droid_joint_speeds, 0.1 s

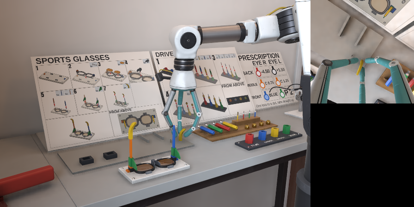R joints 68 27 -85 93 -114 85 -22, 483 -16 32, 5 -1 -100, -3 -100 1, 22, tips 0 -19 199, 14 8 198, -15 9 198. Torso joints 412. Camera -278 584 369, 81 -54 -24, -55 -83 0

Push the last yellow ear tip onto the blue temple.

[0.00, 0.00, 0.00, 0.00, 0.00, 0.00, 0.00, 0.86, 0.000, 0.000, 0.000, 0.013, 0.016, 0.001, 0.000, 0.000, 0.000, 0.000]
